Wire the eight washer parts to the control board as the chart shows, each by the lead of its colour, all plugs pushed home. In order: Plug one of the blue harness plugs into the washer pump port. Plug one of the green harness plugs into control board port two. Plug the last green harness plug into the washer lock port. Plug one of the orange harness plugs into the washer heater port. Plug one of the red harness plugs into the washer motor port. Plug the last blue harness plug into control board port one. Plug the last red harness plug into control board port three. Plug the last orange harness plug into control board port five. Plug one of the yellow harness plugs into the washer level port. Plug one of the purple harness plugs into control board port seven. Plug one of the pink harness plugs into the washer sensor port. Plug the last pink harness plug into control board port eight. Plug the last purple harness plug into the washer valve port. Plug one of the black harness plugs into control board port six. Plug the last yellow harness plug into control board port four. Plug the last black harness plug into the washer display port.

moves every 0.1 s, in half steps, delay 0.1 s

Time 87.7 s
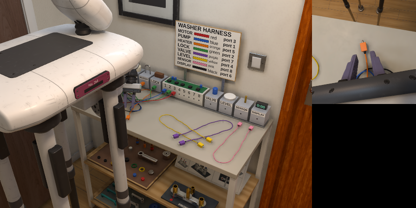C532 R462725611491588453402500519030e391661591

R501506497
R499514491
R497524485
R495532479
R496538476
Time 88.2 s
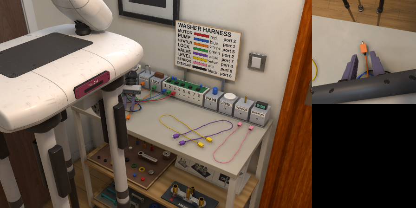C532 R462729609491588453402500519030e390663590

R496538476
R498530482
R499522488
hold
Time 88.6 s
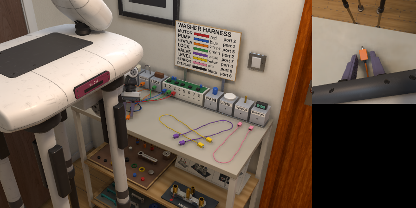C532 R461735605491588453402500518030e389666589

hold
hold
R500500500500500500470
hold
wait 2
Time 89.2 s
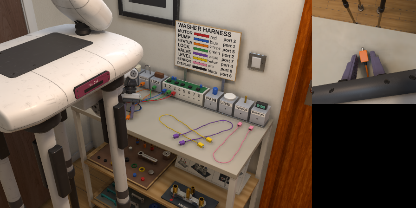C532 R461737604491588453402500518030e389666589

hold
hold
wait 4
R500492500
R503480501
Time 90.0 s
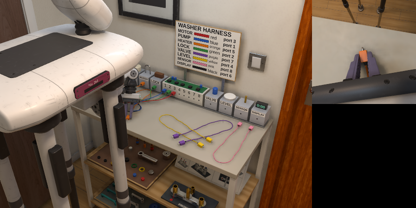C532 R461736604491588453402500518017e389666589

R505462504
R509448506500498500500
R517442510500490500500
R527444515498478501500
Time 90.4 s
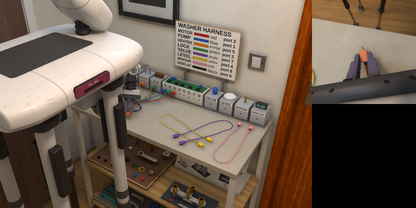C532 R462728605492588454401500517017e389662589

R541458520498460501500
R553474524498444501500
R564488529499432498500
R568494531499426498500
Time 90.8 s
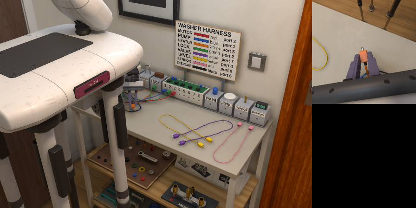C532 R472720609505588452401499487017e391660591

R570498532499422498500
R572498533500420500500
R572498533502420499500e499488498
R572496533501420497500
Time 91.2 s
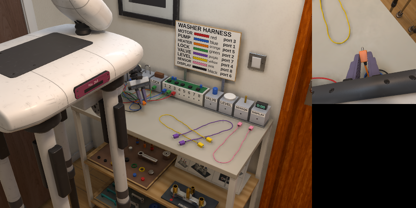C532 R486720616530587462423498437017e392660591

R572498533501422497500
R573498535501422497500
R574500534502420499500
R572498533502420499500
